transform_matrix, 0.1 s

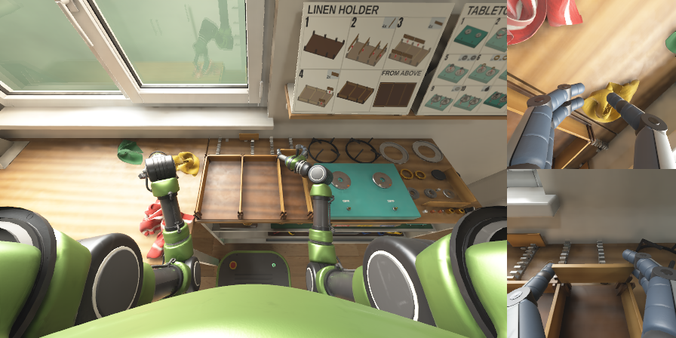R 616 -185 884, 91 -1 -42, 3 -100 8, 101, tips 0 -60 145, 12 53 147, -12 64 146. L 475 363 902, 20 17 -97, 75 61 26, 32, tips 0 31 146, 12 -18 147, -12 -18 146. Base. Head 0 58. Camera 101 0 1539, 53 0 -85, 0 -100 0
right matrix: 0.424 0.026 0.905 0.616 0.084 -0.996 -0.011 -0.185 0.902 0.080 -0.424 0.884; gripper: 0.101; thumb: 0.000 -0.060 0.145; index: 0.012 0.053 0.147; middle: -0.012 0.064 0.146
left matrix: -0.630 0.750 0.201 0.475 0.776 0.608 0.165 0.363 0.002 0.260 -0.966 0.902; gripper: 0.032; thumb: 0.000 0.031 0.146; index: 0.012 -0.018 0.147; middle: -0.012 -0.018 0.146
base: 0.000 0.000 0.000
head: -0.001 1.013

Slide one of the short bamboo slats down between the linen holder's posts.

right matrix: 0.424 0.026 0.905 0.615 0.083 -0.996 -0.010 -0.185 0.902 0.080 -0.425 0.880; gripper: 0.088; thumb: 0.000 -0.058 0.146; index: 0.012 0.055 0.147; middle: -0.012 0.057 0.148
left index: 0.012 -0.019 0.147; middle: -0.012 -0.018 0.147
